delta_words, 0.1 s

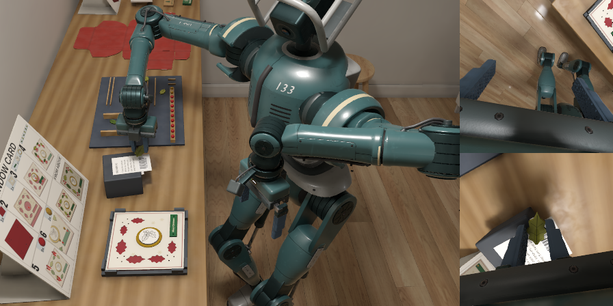R -235 977 1157, 0 99 15, 100 2 -8, 27. L 95 774 711, 0 100 0, -54 0 84, 110. Base. Camera 1084, 3 65 76, 100 -4 0

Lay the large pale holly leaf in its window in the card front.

R left 4 up 1 near 75 tipnear 2 ccw 6 close 27 L right 0 tipaway 0 B500500500
